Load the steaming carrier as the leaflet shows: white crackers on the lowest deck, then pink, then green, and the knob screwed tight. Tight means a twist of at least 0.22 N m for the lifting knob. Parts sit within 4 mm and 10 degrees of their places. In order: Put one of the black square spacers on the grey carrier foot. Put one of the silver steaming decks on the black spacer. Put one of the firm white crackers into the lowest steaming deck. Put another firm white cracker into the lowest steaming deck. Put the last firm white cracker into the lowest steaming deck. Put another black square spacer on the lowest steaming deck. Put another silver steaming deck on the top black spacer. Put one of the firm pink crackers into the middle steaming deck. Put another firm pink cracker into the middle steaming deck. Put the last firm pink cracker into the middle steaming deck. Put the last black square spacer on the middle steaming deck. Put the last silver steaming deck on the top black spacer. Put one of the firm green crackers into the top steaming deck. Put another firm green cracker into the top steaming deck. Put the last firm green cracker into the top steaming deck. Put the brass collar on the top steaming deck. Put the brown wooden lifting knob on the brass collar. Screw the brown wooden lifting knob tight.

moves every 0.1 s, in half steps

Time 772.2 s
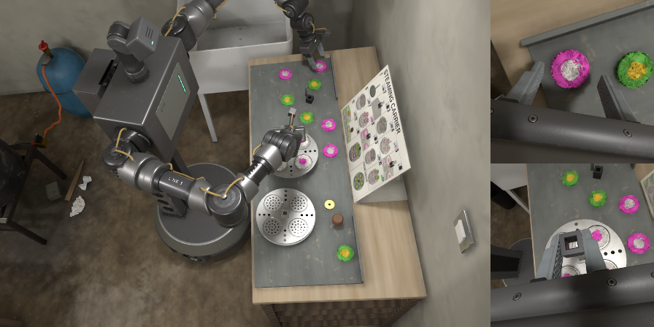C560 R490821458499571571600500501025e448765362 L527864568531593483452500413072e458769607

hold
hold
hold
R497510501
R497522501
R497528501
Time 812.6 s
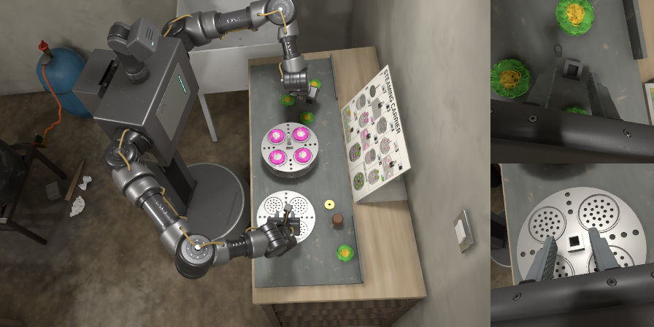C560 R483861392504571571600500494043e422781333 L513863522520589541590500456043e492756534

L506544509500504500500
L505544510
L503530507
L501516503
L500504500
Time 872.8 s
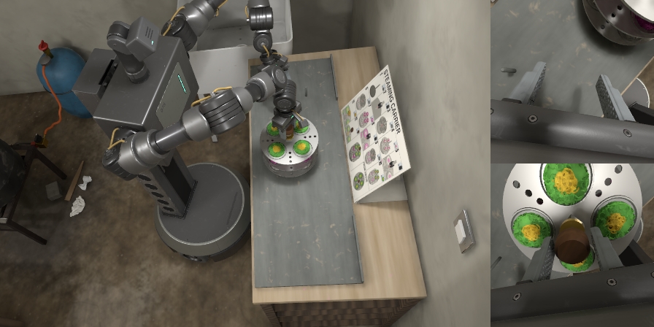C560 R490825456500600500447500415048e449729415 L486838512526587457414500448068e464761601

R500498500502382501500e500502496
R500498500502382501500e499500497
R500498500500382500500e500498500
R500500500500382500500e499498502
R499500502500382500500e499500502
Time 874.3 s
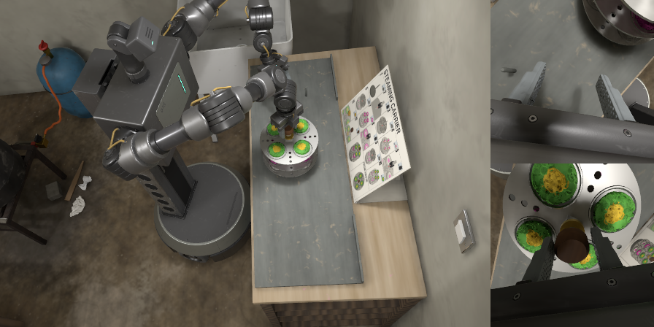C560 R490825457500600500576500565048e449728415 L486838512526587457414500448068e464761601

R500500500500548500500
R502500501500594500500
R502500501500616500500
R500500500500622500500
R500500500500624500500
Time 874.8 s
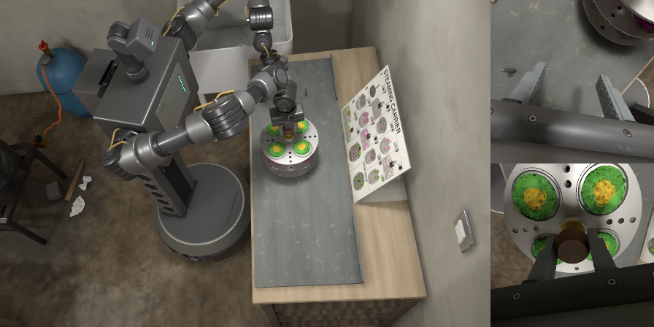C560 R490825457499600500600501505039e451733412 L486838512526587457414500448068e464761601

R500500500500624500500
R500500500500624500500
R500500500500624500500e510524492
R500500500500622500500e505510496
R500500500498622499500e500502500
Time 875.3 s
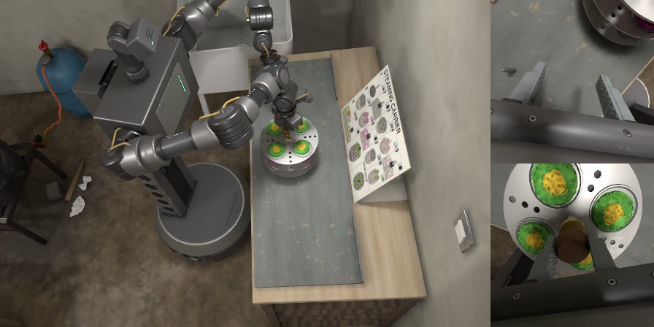C560 R490825457500600500554501416039e454739409 L486838512526587457414500448068e464761601

R500500500498622499500e502502501
R499502502500624500500e499500502
R499500502500624500500e501500503
R499500502500622500500e500500504
R499500502500622500500e501500503
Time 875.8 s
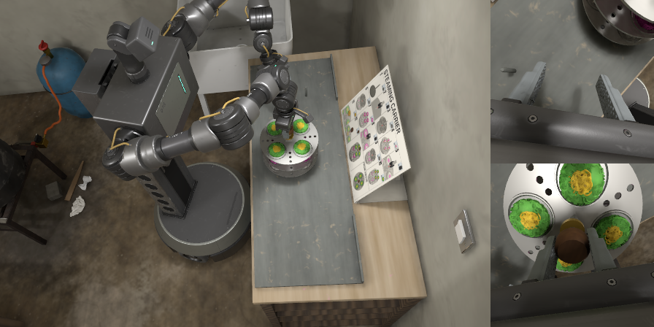C560 R490825457500600500465500406039e454739409 L486838512526587457414500448068e464761601

R499500502500622500500e501502503
R499500502500624500500e500500504
R499500502500622500500e501502503
R499500502500622500500e501500503
R499500502500622500500e500496504
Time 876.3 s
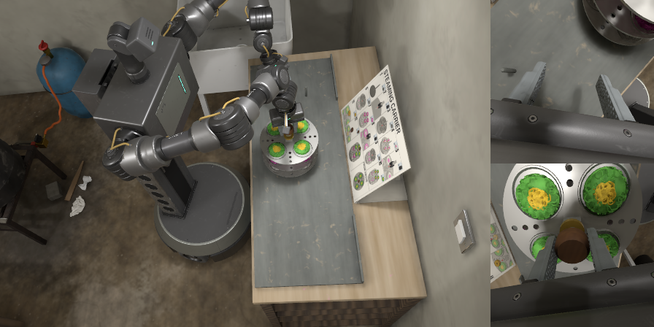C560 R490825456500600500400500492039e454739409 L486838512526587457414500448068e464761601

R499502502500624500500e501498503
R499502502500624500500e501500503
R501502503500622500500e501500503
R501502503500622500500e502504501
R502502501500622500500e504514498
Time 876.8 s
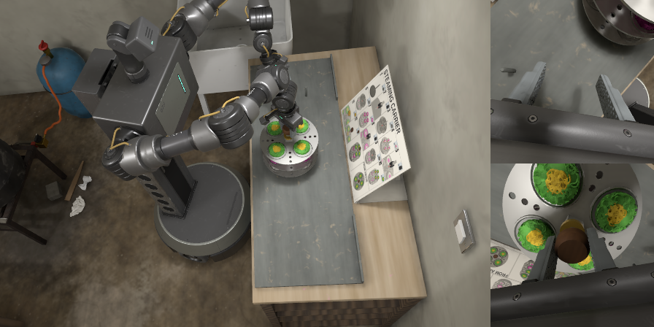C560 R490825456500600500441500581039e454739410 L486838512526587457414500448068e464761601

R502502501500616500500e502510497
R502502501500578500500e500502500
R502502501500536500500
hold
hold
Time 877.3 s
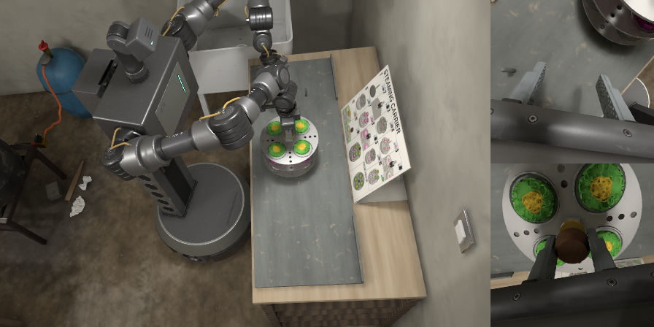C560 R490825456500600500493500600039e454739410 L486838512526587457414500448068e464761601

hold
R500500500
hold
hold
hold
R500500500500500500500
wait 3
R500500500500492500514
R502500501500478500509
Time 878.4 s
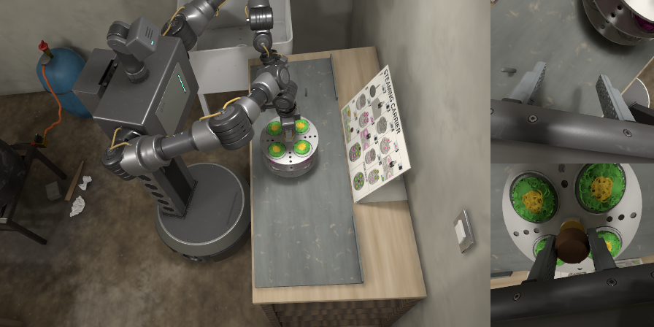C560 R490825456500600500490500599047e454739409 L486838512526587457414500448068e464761601

R502502501500440500500
R500500500500406500500
R500500500500384500500e488470511
R500498500500378500500e486466515
R500500500500376500500e486468515
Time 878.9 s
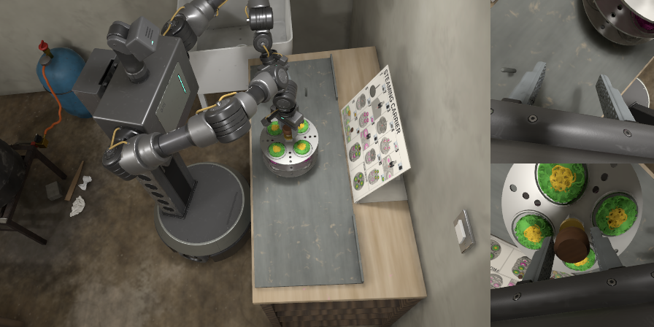C560 R491826457500600500426500568048e452734412 L486838512526587457414500448068e464761601

R500500500500376500500e486472515
R498500499500378500500e486472515
R498498499500378500500e490480513
R498498499500378500500e494490506
R500500500500378500500e499498502
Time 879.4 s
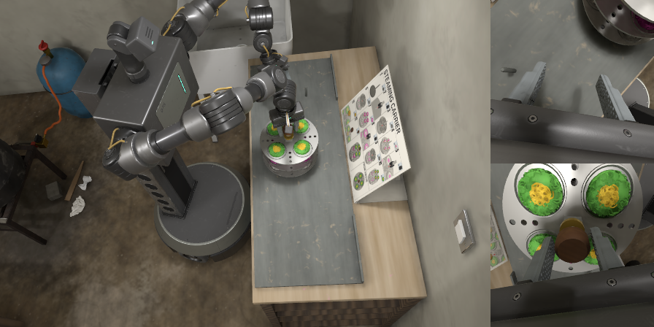C560 R490826457500600500408500462048e449729415 L486838512526587457414500448068e464761601

R500500500500376500500e501502498
R500498500500376500500e501502498
R500500500500376500500e501500498
R499498497500378500500e500498500
R499500497500378500500e500498500
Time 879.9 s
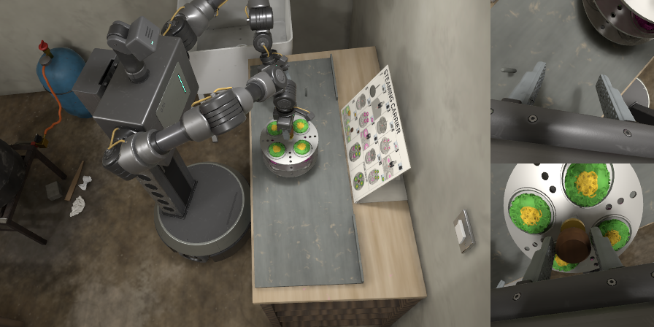C560 R490825457500600500485500401048e449729415 L486838512526587457414500448068e464761601

R500500500500378500500e499500502
R500500500500378500500e499500502
R500500500500376500500e501502498
R498500499500376500500e502502497
R500500500500376500500e500498500
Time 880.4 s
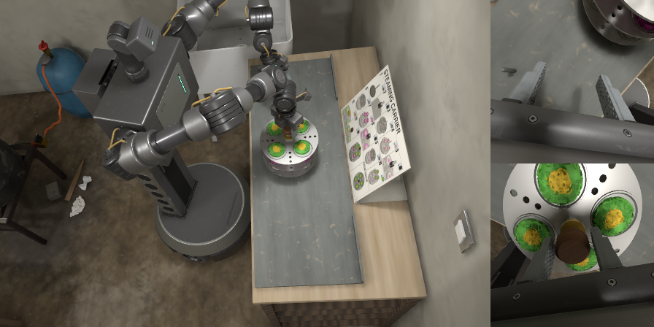C560 R490825457500600500571500430048e449729414 L486838512526587457414500448068e464761601

R500500500500378500500e499498502
R500500500500378500500e499500502
R500500500500378500500e500500500
R500500500500376500500e500500500
R500500500500378500500e503502499
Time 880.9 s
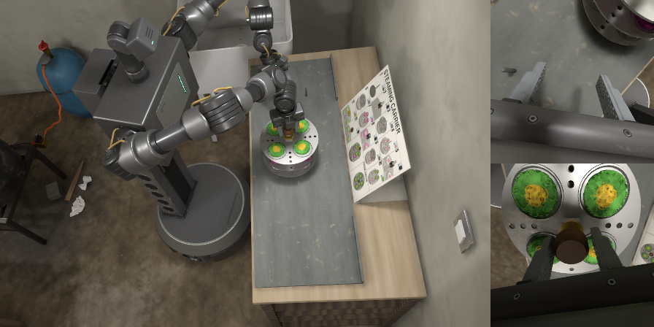C560 R491826457500600500594500534048e449729415 L486838512526587457414500448068e464761601

R500500500499386502480e500498504
R500500500500430500500
R498500499500484500500
R498500499500548500500
R502500501500592500500
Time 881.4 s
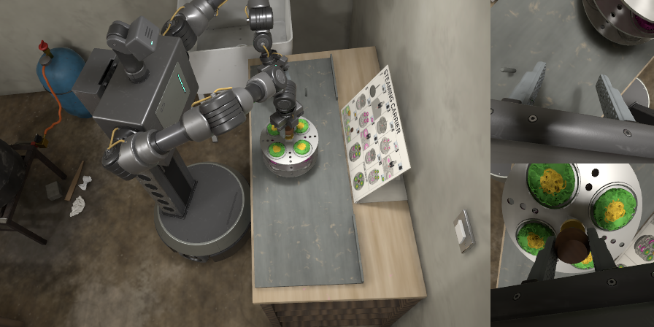C560 R490826456500600500580500560039e449729415 L486838512526587457414500448068e464761601

R502500501500616500500
R502500501500624500500
R502500501500626500500
R502500501500626500500
R502500501501624498500
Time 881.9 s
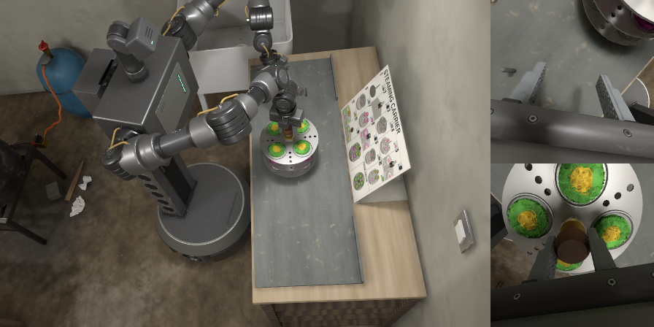C560 R490826456500600499590500455039e453736411 L486838512526587457414500448068e464761601

R502500501501624498500
R502500501501622498500e503512495
R502500501500624500500e500500500
R500500500500624500500e499498502
R500500500500622500500e500498500
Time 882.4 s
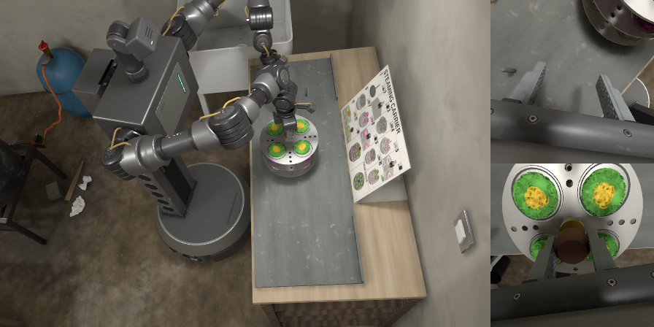C560 R490826457500600500507500400039e454739409 L486838512526587457414500448068e464761601

R502500501500624500500e499502502
R502500501500622500500e501500503
R502500501500624500500e501500503
R500500500500622500500e499498502
R500500500500624500500e499498502
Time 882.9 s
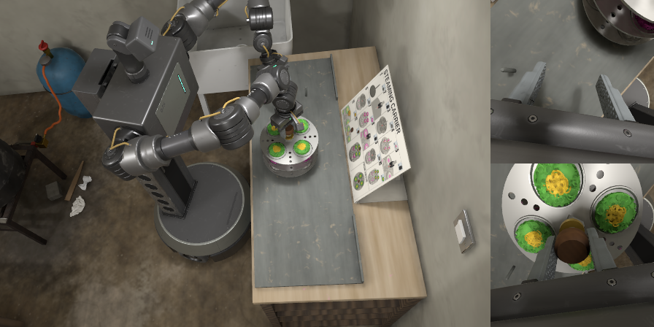C560 R490826457500600500419500442039e454739409 L486838512526587457414500448068e464761601

R500500500500624500500e499498502
R500500500500624500500e501502503
R500500500500622500500e501500503
R500500500500624500500e501502503
R500500500500624500500e501500503
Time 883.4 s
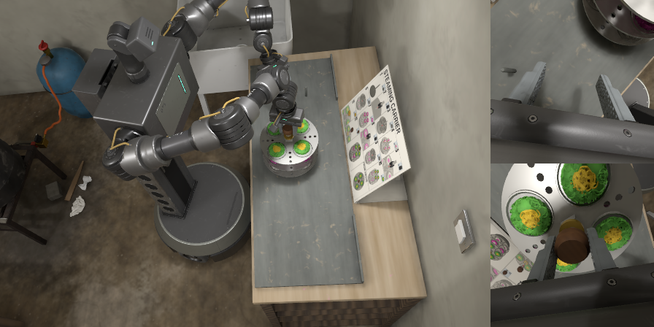C560 R490826457500600500405500530039e454739409 L486838512526587457414500448068e464761601

R500500500500624500500e501500503
R500500500500622500500e503502502
R500500500500624500500e506512499
R500500500500614500500e503508499
R499500502500578500500e501500503
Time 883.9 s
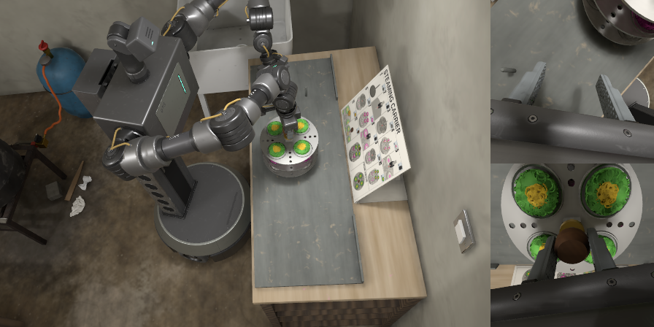C560 R490826456500600500484500599039e454740409 L486838512526587457414500448068e464762601

hold
R499500502500508500500
hold
hold
hold
R499500502500492500514
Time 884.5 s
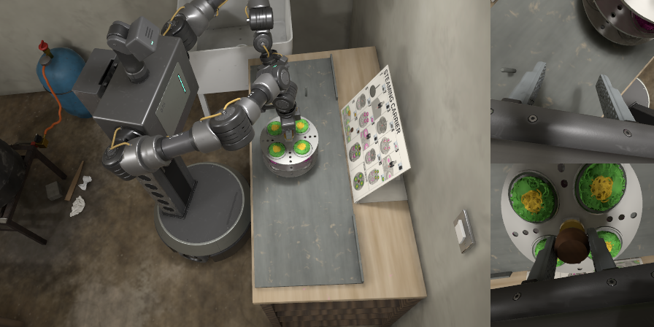C560 R490826456500600500492500600039e454740409 L486838512526587457414500448068e464761601

R499500502500478500509
R499500502500440500500
R500500500500404500500
R501500498500382500500e489470514
R501498498500380500500e485468517
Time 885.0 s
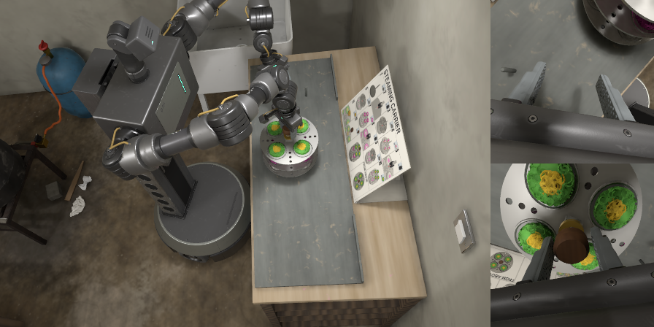C560 R490826457500600500433500574048e453736411 L486838512526587457414500448068e464761601

R498498499500378500500e485468517
R498498499500376500500e486470515
R498498499500378500500e488470516
R501500498500378500500e490480513
R501500498500378500500e494490506
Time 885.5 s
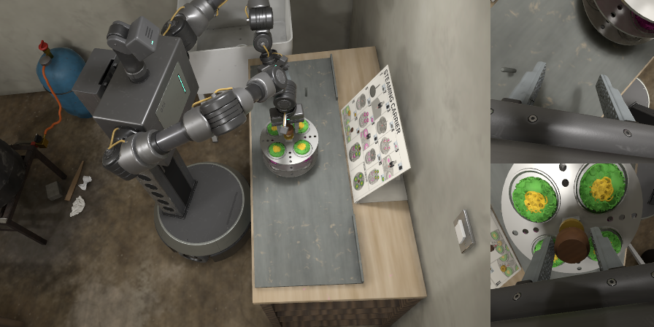C560 R490826457500600500402500480048e450729414 L486838512526587457414500448068e464761601

R501500498500378500500e497498501
R498500499500376500500e502500497
R498500499500378500500e503502495
R498500499500378500500e498498499
R500500500500378500500e498500499
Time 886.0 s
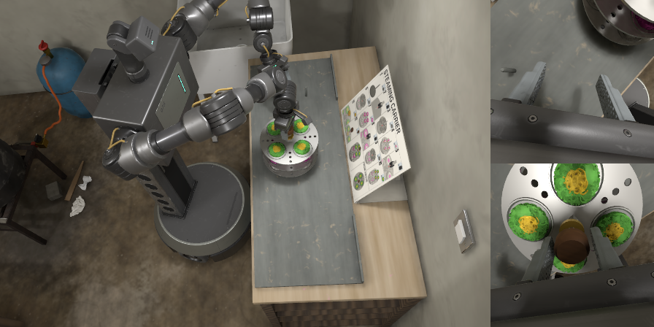C560 R490826456500600500466500406048e449729414 L486838512526587457414500448068e464761601

R500500500500378500500e498500499
R500498500500376500500e501500498
R501500498500378500500e499500497
R500500500500378500500e498498499
R500500500500376500500e498498499
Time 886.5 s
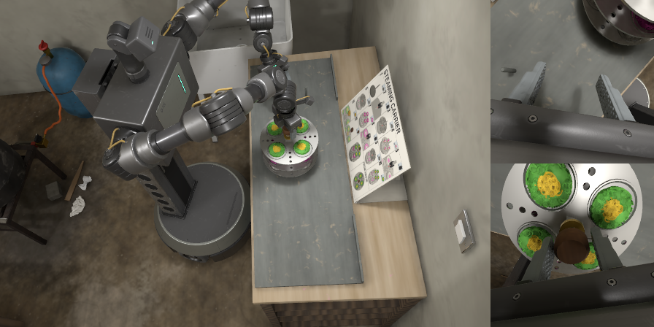C560 R490826456500600500564500423048e449729414 L486838512526587457414500448068e464761601

R498500499500376500500e498498499
R498500499500378500500e500500496
R500500500500378500500e502502497
R500498500500378500500e499498502
R500500500500378500500e499500502
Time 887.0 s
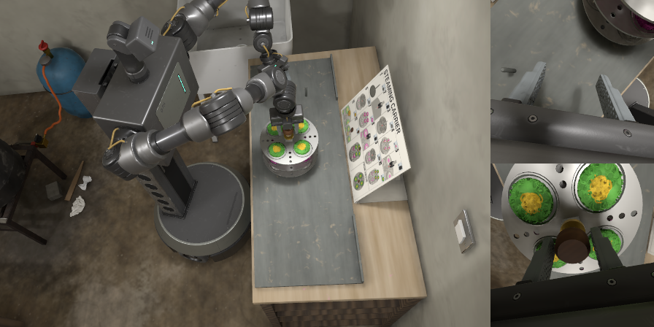C560 R490826456500600500599500515048e449729414 L486838512526587457414500448068e464761601

R500500500500378500500e500500500
R500500500500386500479
R501500498500428500500e499498502
R498500499499484502500
R498500499499548502500
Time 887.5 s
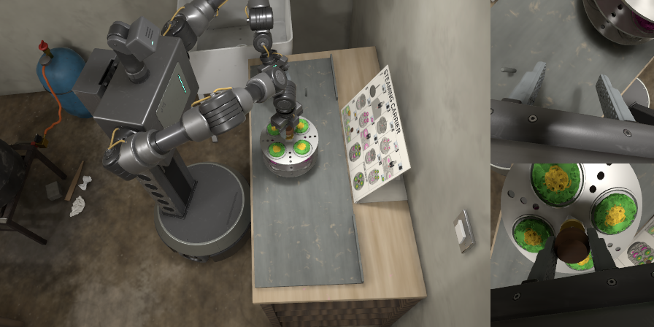C560 R490826456500600500573500569039e449729414 L486838512526587457414500448068e464761601

R498500499500594500500
R498500499500618500500
R498500499500622500500
R498500499502622501500
R498500499502622501500
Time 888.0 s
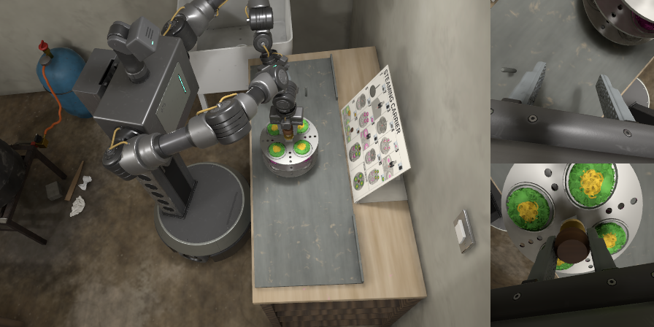C560 R490826456500600500597500476039e452735411 L487838512526587457414500448068e464761601

R498500499500622500500
R498500499500624500500
R498500499500622500500e505512496
R500500500500624500500e500498500
R501500498500624500500e499494502
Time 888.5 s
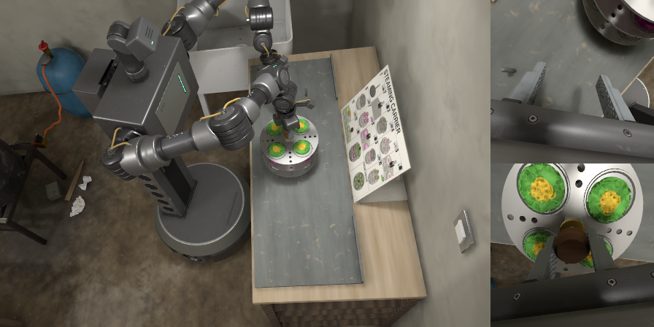C560 R490826456500600500538500408039e454739409 L486838512526587457414500448068e464761601

R501500498500624500500e499496502
R501500498500624500500e497496501
R501500498500622500500e500500500
R501500498500622500500e499498502
R501500498500622500500e500502500
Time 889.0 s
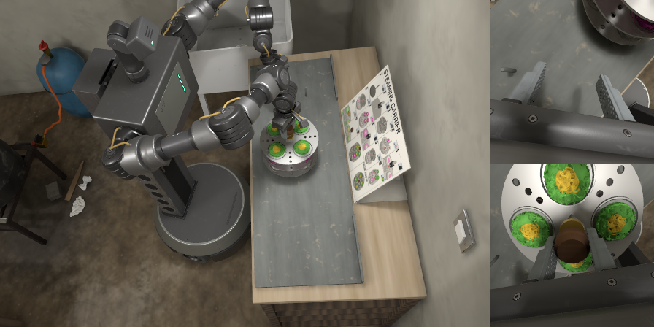C560 R490826457500600500432500426039e454739409 L486838512526587457414500448068e464761601

R499500497500624500500e500500500
R499500497500622500500e500500500
R499500497500622500500e500500500
R499500497500622500500e499498502
R499500497500624500500e500500500
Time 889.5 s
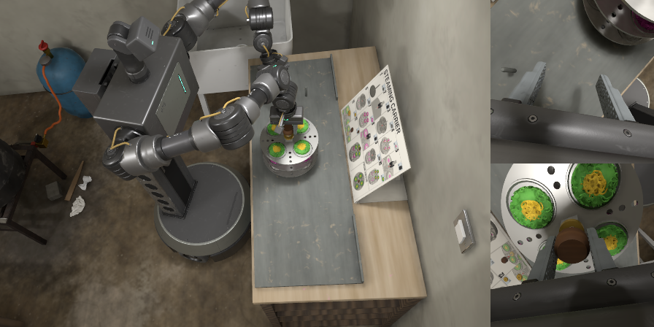C560 R490826457500600500402500520039e454739409 L487838512526587457414500448068e464761601

R499500497500624500500e500500500
R499500497500624500500e500500500
R499500497500622500500e501502498
R499500497500624500500e505512496
R499500497500616500500e504508498
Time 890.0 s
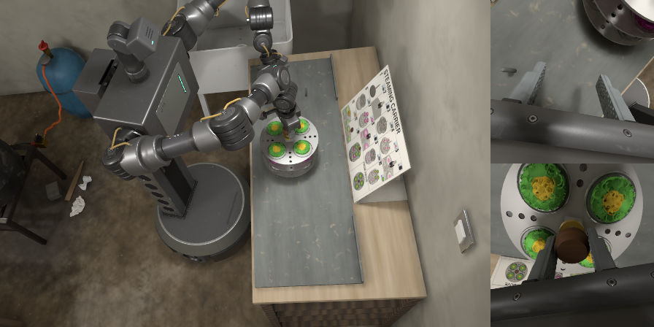C560 R490826456500600500467500595039e454740409 L486838512526587457414500448068e464761601

R499500497500578500500
hold
hold
hold
R498500499500492500514
R498500499500478500509
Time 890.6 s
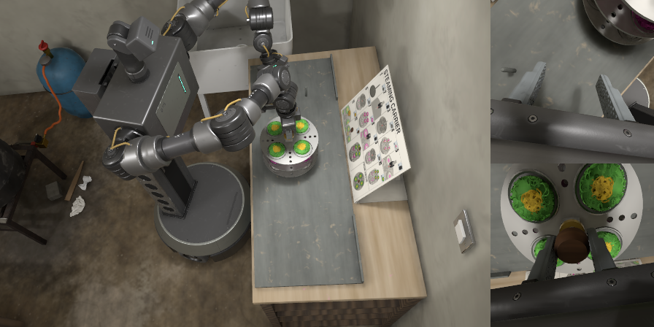C560 R490826456500600500490500599039e454741409 L486838512526587457414500448068e464761601

R498500499500442500500e493480507
R498500499500406500500e490472513
R497500501500386500500e489470514
R497500501500382500500e490472513
R500500500500382500500e489472514
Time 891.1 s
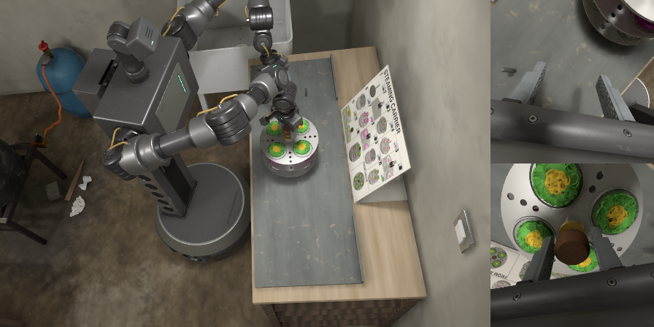C560 R490826456500600500426500568048e452735411 L486838512526587457414500448068e464761601

R500500500500380500500e488472516
R500500500500382500500e487474518
R498498499500382500500e489480510
R498498499500382500500e494486506
R500498500500382500500e497496501
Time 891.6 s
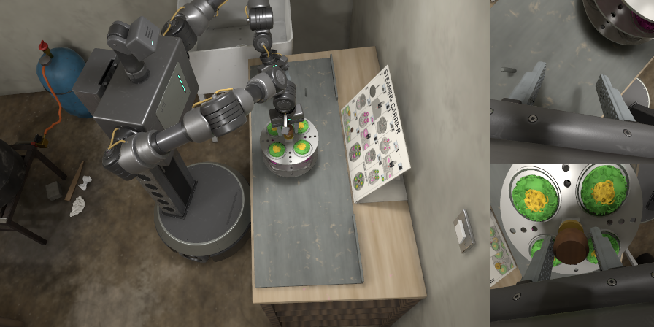C560 R490826456500600500403500475048e450730414 L486838512526587457414500448068e464761601

R501498498500382500500e500500500
R501500498500380500500e498500499
R501500498500380500500e500498500
R500500500500380500500e501500498
R499500502500382500500e500498500
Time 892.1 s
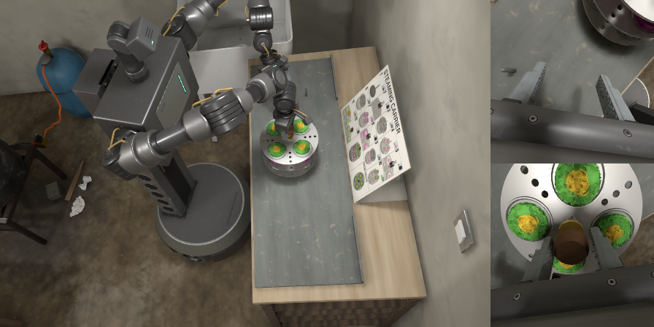C560 R490826456500600500460500408048e450729414 L486838512526587457414500448068e464761601

R500500500500382500500e498500499
R500500500500382500500e498500499
R500498500500380500500e499500497
R500498500500380500500e501498498
R498500499500380500500e501500498
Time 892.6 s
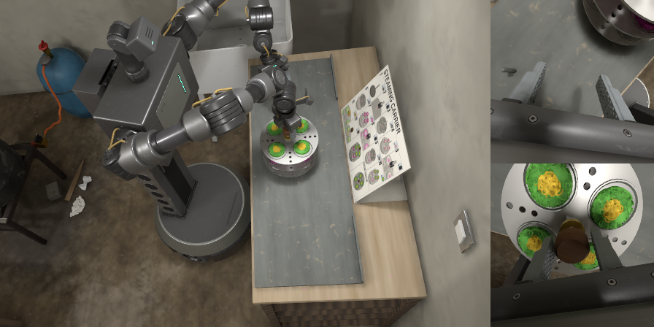C560 R490826456500600500563500423048e449729414 L486838512526587457414500448068e464761601

R498500499500382500500e500500500
R498500499500380500500e498500499
R500498500500382500500e500498500
R500500500500382500500e499500502
R500500500500382500500e502500501
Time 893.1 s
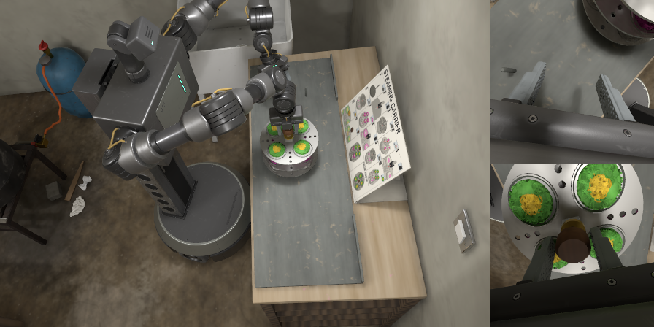C560 R490826456500600500599500511048e449729414 L486838512526587457414500448068e464761601

R500502500499390502480e504506498
R500500500500430500500e505508496
R500502500500484500500
R498502499500548500500
R498502499502594501500
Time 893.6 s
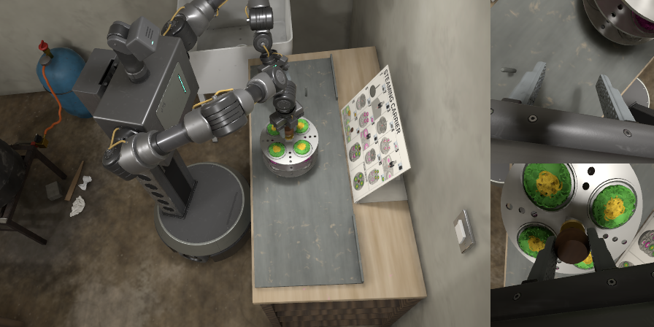C560 R490826456500600500588500548039e450731413 L486838512526587457414500448068e464761601

R498502499502618501500
R498500499500624500500
R498500499500624500500
R498500499500624500500
R499500497500622500500
